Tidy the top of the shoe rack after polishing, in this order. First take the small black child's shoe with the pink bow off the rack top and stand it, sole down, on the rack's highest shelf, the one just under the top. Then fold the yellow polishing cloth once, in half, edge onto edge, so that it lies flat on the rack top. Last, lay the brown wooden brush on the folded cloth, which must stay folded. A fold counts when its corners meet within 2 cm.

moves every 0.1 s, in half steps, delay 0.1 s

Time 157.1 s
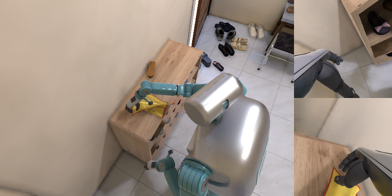C558 R456801411500600500404500471023t515528624i521566625m504566625e549766423 L492829321520598496596480482096t515512623i521394624m504394625e534780250

hold
R500502500
R500506500
R503510500500502500500
R506514502500504500500
R506516502500504500500
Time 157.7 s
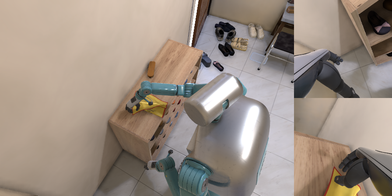C558 R457802411500600500404500472023t515528624i521566625m504566625e550767422 L492829321520598496596480482096t515512623i521394624m504394625e534780250

R506516502500504500500
R504514501
R502510501
R500508500
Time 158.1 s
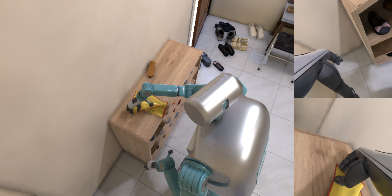C558 R458805411500600500403500474023t515528624i521566625m504566625e551768422 L492829321520598496596480482096t515512623i521394624m504394625e534780250

R500506500
R501508498
hold
Rt500502500i500498500m500498500
R504506501t501506499i500497499
R506506502t501511498i500494499m500497499
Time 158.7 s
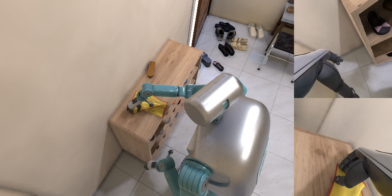C558 R458806411500600500403500474023t515528624i521565625m504566625e551768422 L492829321520598496596480482096t515512623i521394624m504394625e534780250

R507506503t502514497i500492498m500496499
R507506501t501511497m500497499
R507506501t501507498i500495499m500497500
R509506502t500505499m500498500
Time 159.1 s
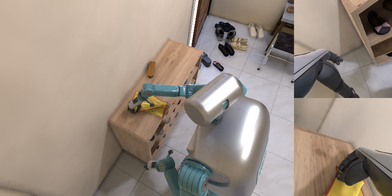C558 R459806412500600500403500474006t516539622i521559624m504561624e552769422 L492829321520598496596480482096t515512623i521394624m504394625e534780250

R509506502i499496499m500498500
R509506502t500504499m500498500
R507506503i500496499m500498500
R509508505t501504499m500498500
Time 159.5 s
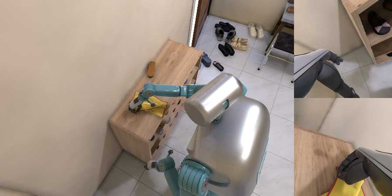C558 R460806412500600500403500474001t515542622i520557624m504559624e554769423 L492829321520598496596480482096t515512623i521394624m504394625e534780250

Rt501504499i500495499
Rt501505499
Rm500498500
Ri500494498
Rt501506498
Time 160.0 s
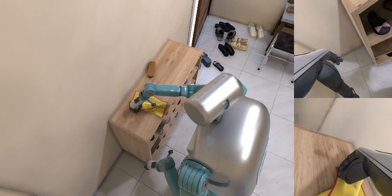C558 R461806412499600500403499474000t516542622i521556624m504556624e554769423 L492829321520598496596480482096t515512623i521394624m504394625e534780250

Rm500498499
R500500500500500500500
R499500502i499494498
R497498503
R496486505
R491474508499502504500
R488466518498502509500
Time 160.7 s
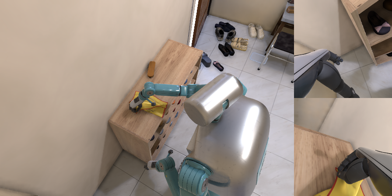C558 R460804413499600500403499474000t516542622i521556624m504556624e554769424 L492829321520598496596480482096t515512623i521394624m504394625e534780250

R489466527497502513500
R492472539497502516500
R497480549495502519500
R498492557494502521500
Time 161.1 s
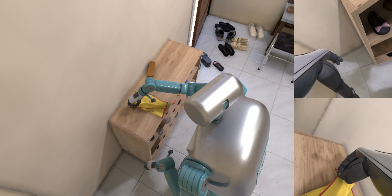C558 R458798418491600498403491476000t516542622i521556624m504555623e555768426 L492829321520598496596480482096t515512623i521394624m504394625e534780250

R499502558494502521500
R499514556495502519500
R498522550496502517500
R499526540497502513500
